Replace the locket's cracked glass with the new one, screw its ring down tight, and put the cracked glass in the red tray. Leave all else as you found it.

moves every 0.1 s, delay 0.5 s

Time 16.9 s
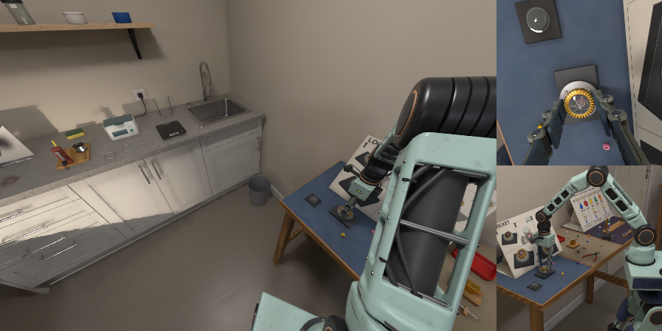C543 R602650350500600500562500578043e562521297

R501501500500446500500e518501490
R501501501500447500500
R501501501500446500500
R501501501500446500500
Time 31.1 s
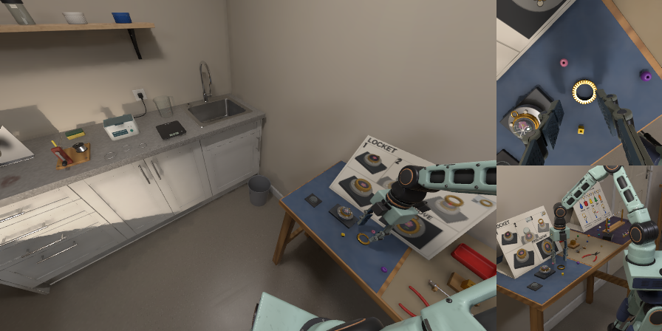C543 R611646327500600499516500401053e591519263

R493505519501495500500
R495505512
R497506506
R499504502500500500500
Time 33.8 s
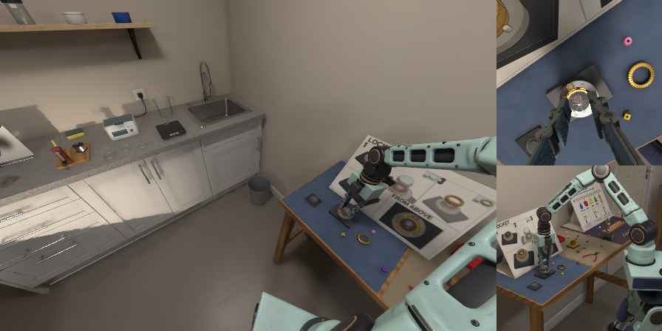C543 R603649348500600499529499404029e594528277

R468490490
R463500488
R464510488
R472520490500499501500
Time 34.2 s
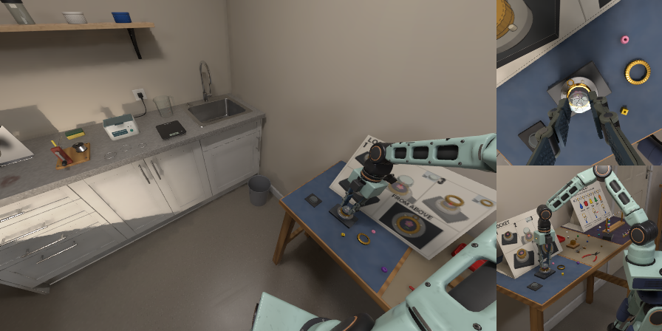C543 R601644348500600500529500404029e592525275

R483526494
R491527498
R495524500
R498518500
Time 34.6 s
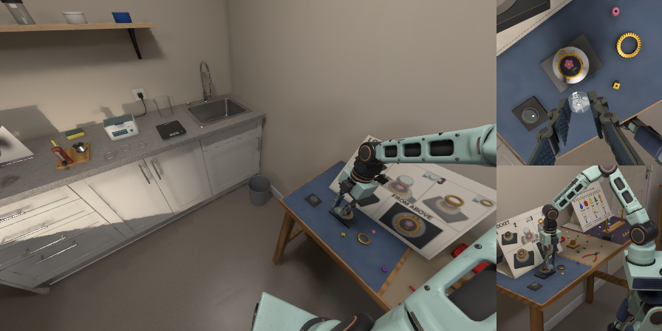C543 R587644343501600500529499404029e585519274

R499513499
R499508500
hold
hold
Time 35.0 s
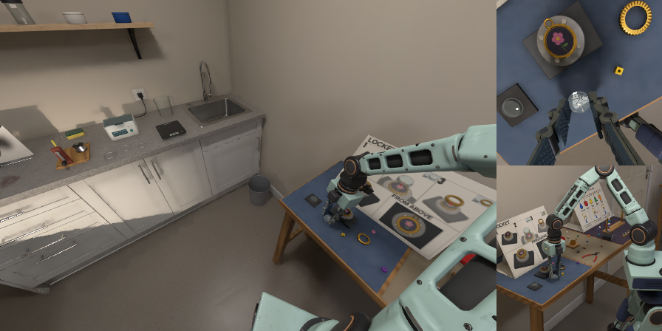C543 R581655341500600499529500404029e586523279

R501500500500500500515
R501500500500500500514
hold
hold
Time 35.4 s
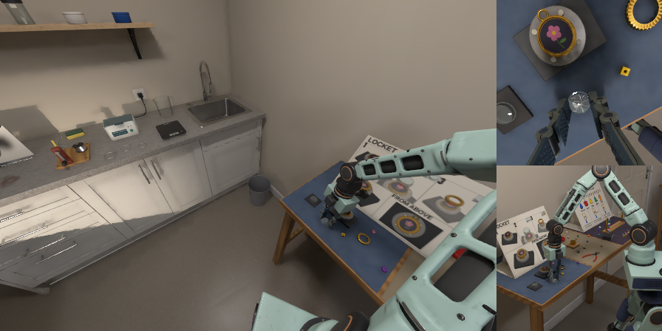C543 R581659341500600500530500404029e587524282

R500499500
R500496500
R499491501
R499484503
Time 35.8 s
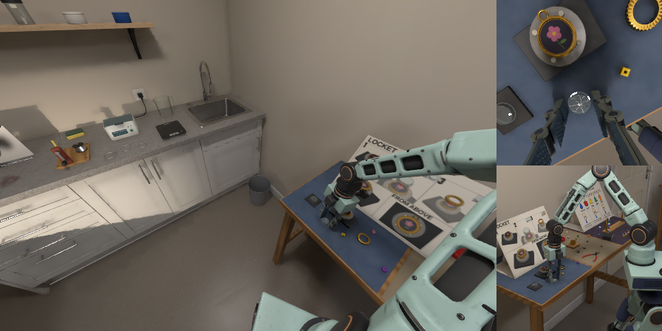C543 R581659341500600500530500404043e587524282

R498480508
R497482519
R495486530
R494493536
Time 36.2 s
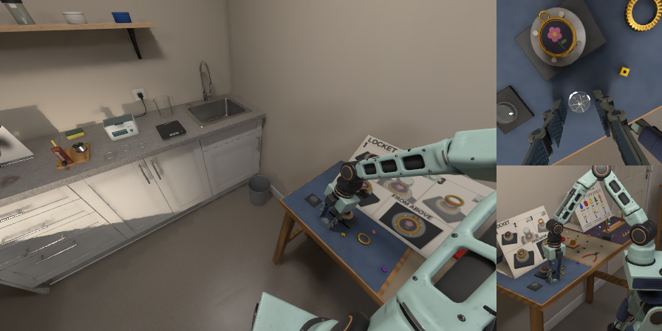C543 R581657341500600500529500404043e586523281

R495498538e504517524
R496502535e503518523
R497503530e500516520
R497504523e499513516
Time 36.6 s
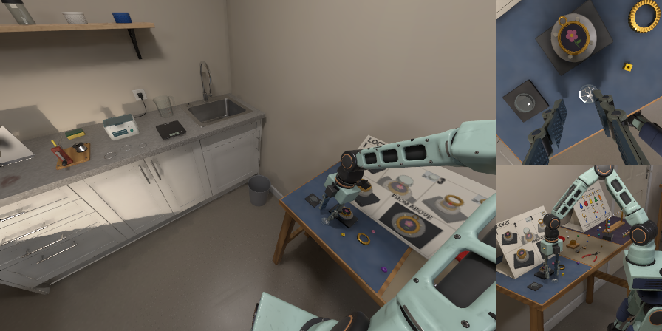C543 R580649349500600500529500404043e585523282

R497505517e499510512
R498506510e500507508
R500505505
R500503502
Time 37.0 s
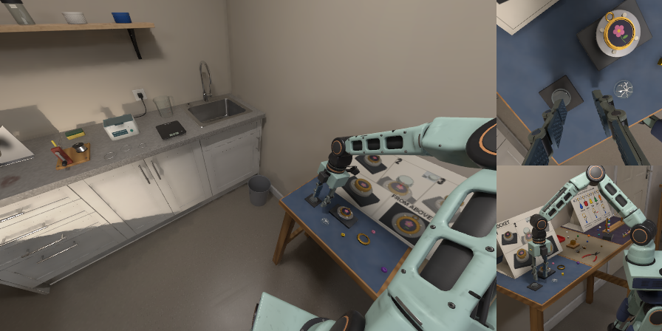C543 R578649364500600499529499404043e586531292

R500501500
hold
hold
R499503500
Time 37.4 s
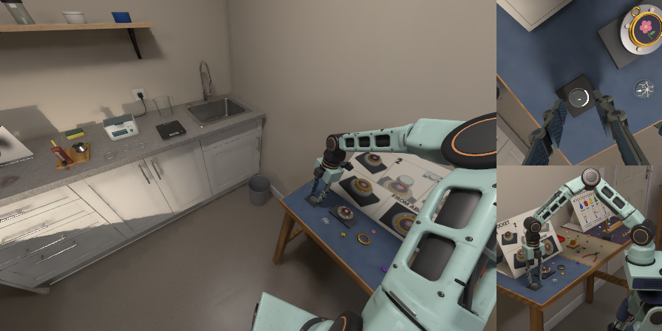C543 R577652369500600499530499404043e586534296

R497507500
R497510499
R499510499
R500509500
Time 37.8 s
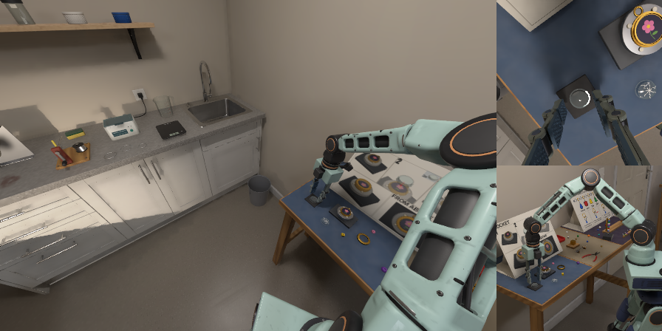C543 R577652369500600499530500404043e586534296

R500506500
R500503500
hold
hold
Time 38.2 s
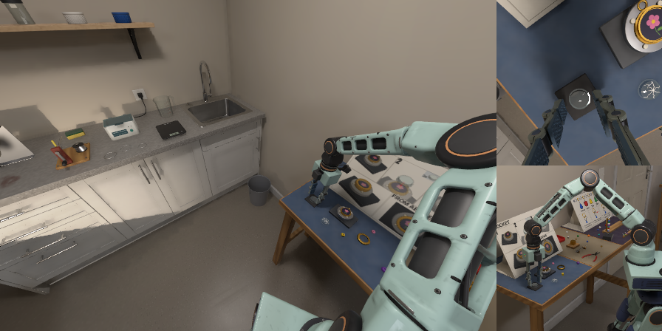C543 R577655369500600499529500404043e586536297

R500500500500500500482
hold
hold
hold
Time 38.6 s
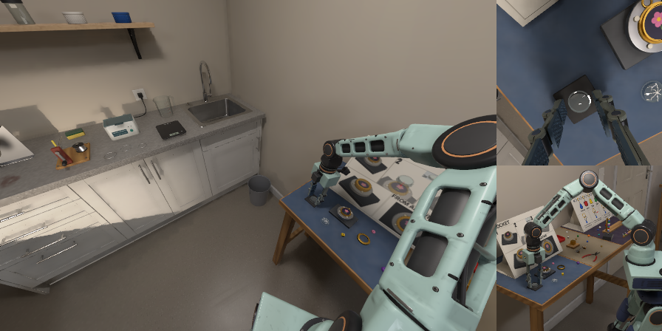C543 R577657369500600499530500404043e586537298

R500500500500500500493
hold
R500499500
R500494500
R500488500
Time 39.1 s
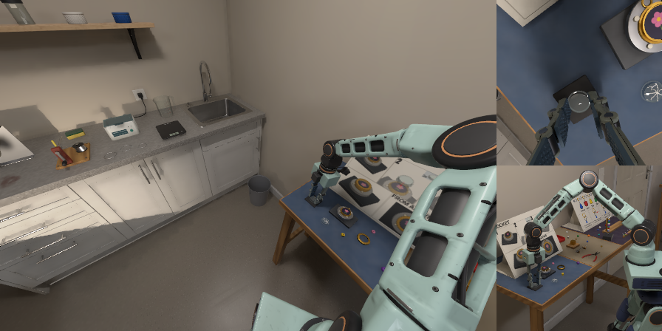C543 R577657369500600499530500404029e586537298

R502479498
R507472495
R518471487
R528475479
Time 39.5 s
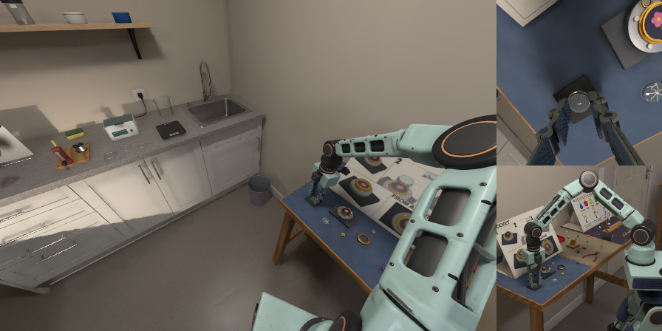C543 R576657369500600499529500404029e586536297

R536486473
R539497470
R537503472
R532505476500501499500
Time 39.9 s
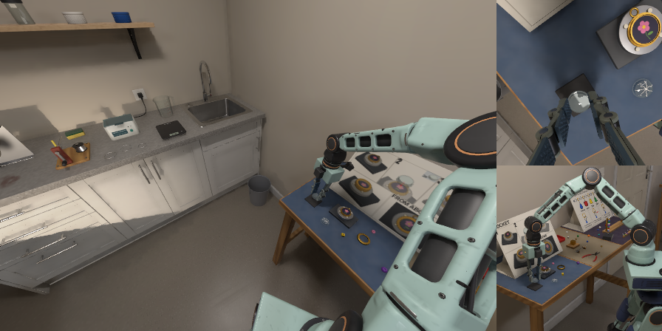C543 R579647368500600500530500404029e586530291

R523508482
R515511488
R508511494499500500500
R503509498
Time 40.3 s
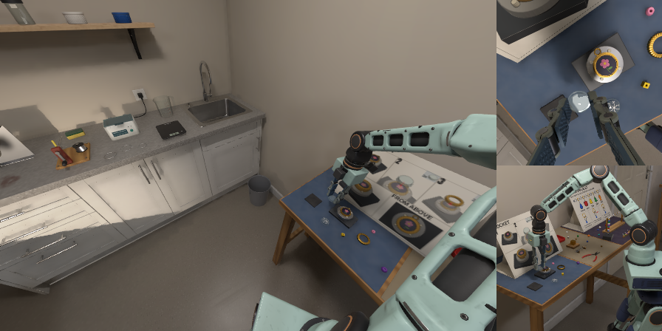C543 R594642356499600500529500404029e590526279

R500505500
hold
hold
hold
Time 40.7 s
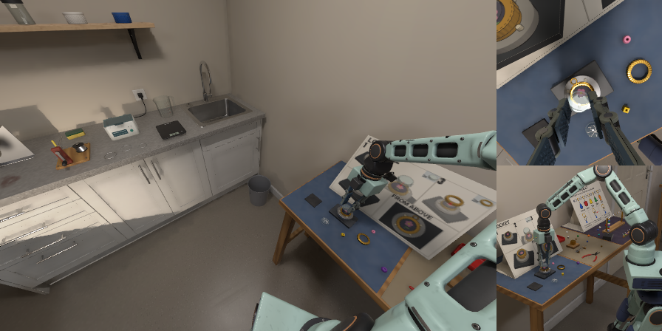C543 R603646349500600500529500404029e593527276

R499502499
R499504499
R499505499
R500503499
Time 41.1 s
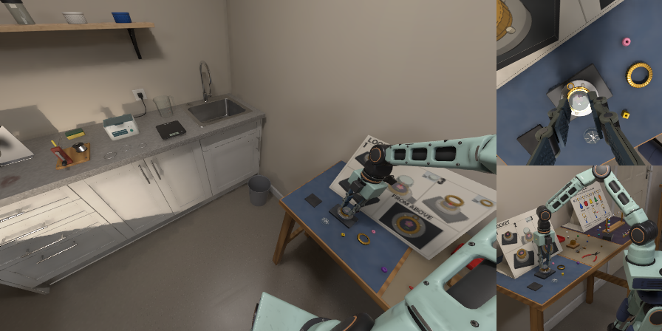C543 R604648348500600499529499404029e594527277

hold
hold
R500502500500500500528
hold
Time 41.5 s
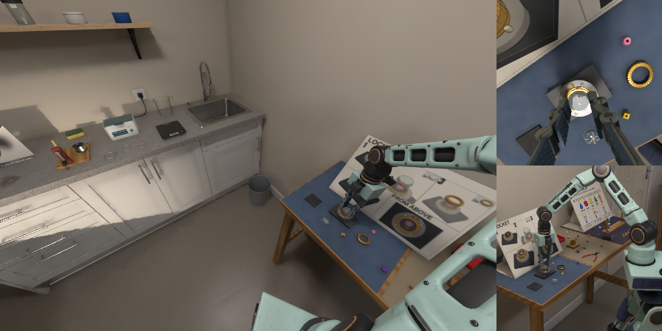C543 R603649348500600500529499404029e594528277

hold
R500500500
hold
hold
R500497500
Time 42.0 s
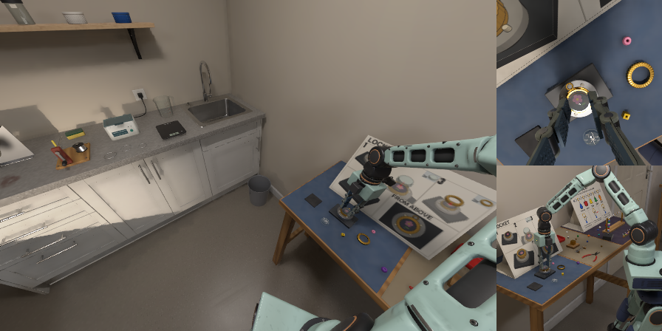C543 R603650348500600500529500404037e594528277

R500493500
R501489496500499500500
R504487490500497500500e501493486
R507488481500496500500
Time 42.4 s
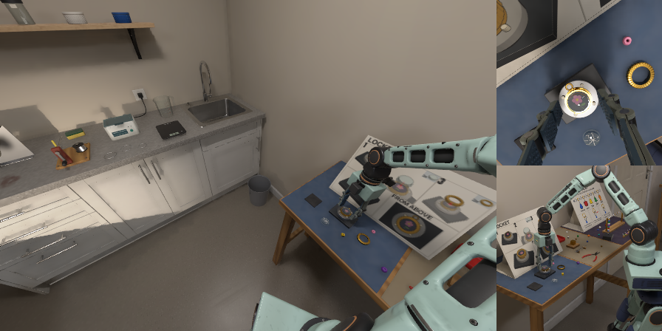C543 R603650348500600500529500404057e594528277

R510493471500495500500
R512498465500495500500
R513501463500495500500
R513506466500495500500
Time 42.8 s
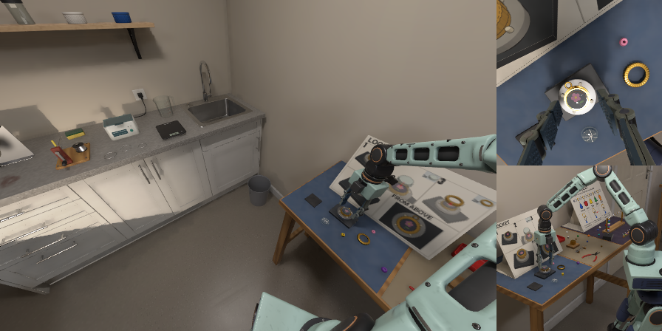C543 R604645346500600500531500405057e593525274

R510512472499495501500
R507516481499495501500
R504517490500496500500
R502515495500497499500
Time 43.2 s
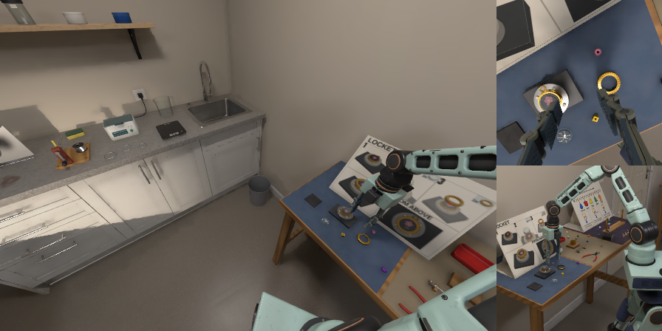C543 R609644332501600500538500407057e593521263

R501511498
R501507500
R500503500500500500500
hold
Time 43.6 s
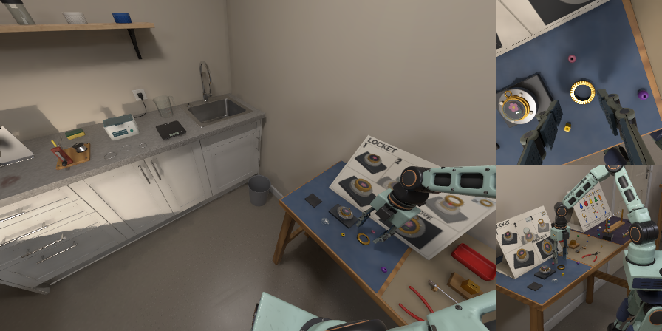C543 R612650323500600500544500410057e595522258

hold
hold
R501503500
R501507500
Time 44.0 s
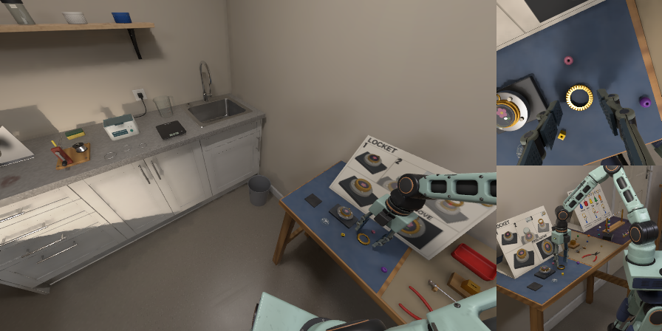C543 R613654322501600500546500411057e596523260

R500510500
R499511500
R499509499
R500506499
hold
